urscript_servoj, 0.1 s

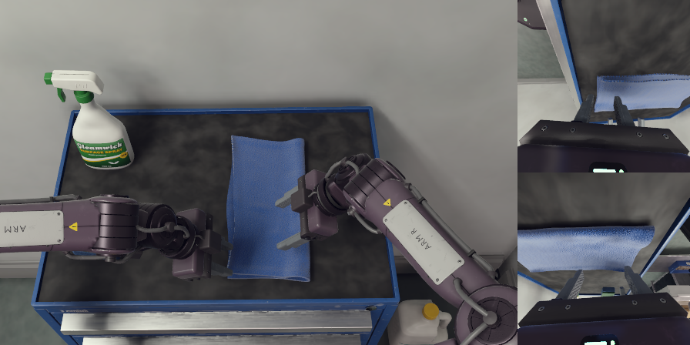R joints -31 128 21 105 -29 48 59, 500 -229 75, 5 59 -81, -100 -1 -7, 75. L joints 128 14 -117 110 -31 16 103, 431 -120 72, 12 -50 -86, 99 -1 14, 37. Torso joints 703. Camera -12 -188 1048, 54 0 -84, -1 -100 -1
servoj([-0.5433, 2.2329, 0.3625, 1.8249, -0.5024, 0.8450, 1.0263]) # right
rq_move(81) # right
servoj([2.2365, 0.2483, -2.0506, 1.9155, -0.5343, 0.2878, 1.8050]) # left
rq_move(169) # left
set_torso([0.703])

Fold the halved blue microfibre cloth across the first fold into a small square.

servoj([-0.3137, 2.1259, 0.2207, 2.0131, -0.6164, 0.7344, 0.9768]) # right
rq_move(169) # right
servoj([2.2181, 0.2145, -2.0420, 1.8853, -0.5344, 0.2848, 1.8048]) # left
